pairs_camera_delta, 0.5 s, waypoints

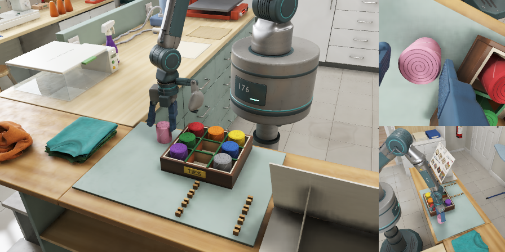R -63 1 1184, 4 84 54, 96 12 -27, 64. Base. Camera 703, -4 -84 -53

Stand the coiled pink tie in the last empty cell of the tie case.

position x=-2 y=+3 z=+2 rotation rx=-0.2 ry=-0.2 rz=+0.4 grip=-20 | base forward=+0 left=+0 turn_left=+0.0
